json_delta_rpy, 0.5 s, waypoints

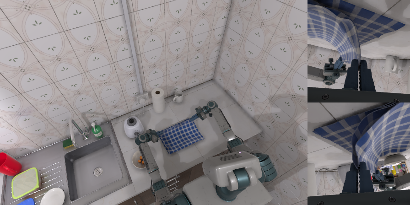R 667 -272 946, 12 82 -55, -97 22 12, 3. L 664 16 952, 17 -87 -46, 96 25 -12, 3. Camera -10 277 2236, 60 -20 -77, -41 -91 -8

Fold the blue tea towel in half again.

{"right": {"position": {"x": 18.9, "y": 1.1, "z": -26.3}, "rotation": {"roll": -0.3, "pitch": 1.1, "yaw": -2.6}, "grip": 0.00}, "left": {"position": {"x": 19.2, "y": 0.0, "z": -25.6}, "rotation": {"roll": 0.5, "pitch": 1.3, "yaw": 2.6}, "grip": 0.00}}
